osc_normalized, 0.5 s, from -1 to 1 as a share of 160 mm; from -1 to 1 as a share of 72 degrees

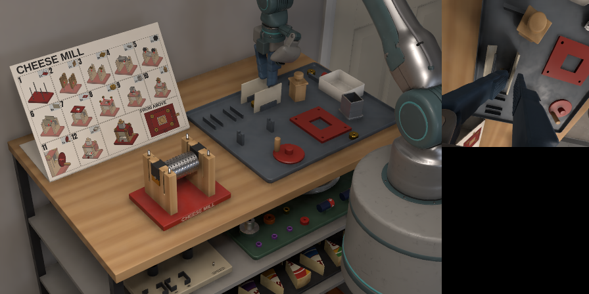R 634 -45 99, -1 0 -100, -100 -4 1, 15. Base. Camera -759 1073 1165, 67 -46 -59, -56 -83 1

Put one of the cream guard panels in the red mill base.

[0.002, 0.009, -0.016, 0.000, 0.000, 0.000, 0.66, 0.000, 0.000, 0.000]
